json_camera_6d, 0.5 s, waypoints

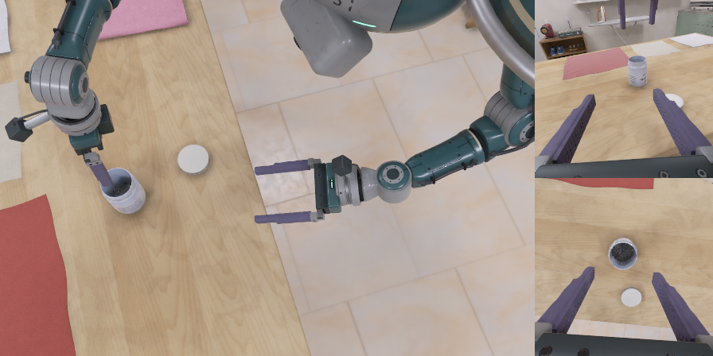R -286 -36 819, -9 38 92, -31 -89 34, 80. L -10 29 852, -97 10 23, -1 -93 35, 80. Camera 968, 1 -36 -93
{"right": {"position": [-0.286, -0.036, 0.819], "rotation": [-0.945, 0.258, -0.203, -0.315, -0.887, 0.337], "gripper": 0.080}, "left": {"position": [-0.010, 0.029, 0.852], "rotation": [-0.248, -0.341, -0.907, -0.011, -0.935, 0.355], "gripper": 0.080}}

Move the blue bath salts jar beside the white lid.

{"right": {"position": [-0.288, 0.004, 0.916], "rotation": [-0.944, 0.258, -0.203, -0.315, -0.887, 0.338], "gripper": 0.080}, "left": {"position": [-0.010, 0.061, 0.935], "rotation": [-0.249, -0.341, -0.906, -0.011, -0.935, 0.355], "gripper": 0.080}}
